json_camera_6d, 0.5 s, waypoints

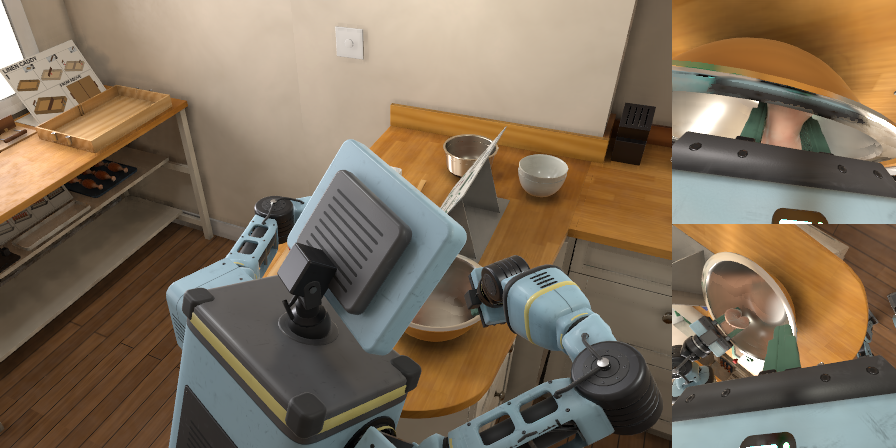R 303 184 1256, -5 41 91, 18 90 -40, 0. L 230 155 1516, 37 92 11, 81 -38 44, 37. Base. Camera 1107, -6 -81 -59
{"right": {"position": [0.303, 0.184, 1.256], "rotation": [0.982, -0.149, 0.116, 0.183, 0.900, -0.395], "gripper": 0.000}, "left": {"position": [0.230, 0.155, 1.516], "rotation": [-0.449, 0.073, 0.890, 0.812, -0.381, 0.442], "gripper": 0.037}, "base": [0.000, 0.000, 0.000]}

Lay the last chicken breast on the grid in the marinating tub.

{"right": {"position": [0.253, 0.179, 1.429], "rotation": [0.983, -0.144, 0.117, 0.176, 0.921, -0.346], "gripper": 0.001}, "left": {"position": [0.225, 0.141, 1.521], "rotation": [-0.521, 0.273, 0.809, 0.666, -0.463, 0.585], "gripper": 0.032}, "base": [0.000, 0.000, 0.000]}
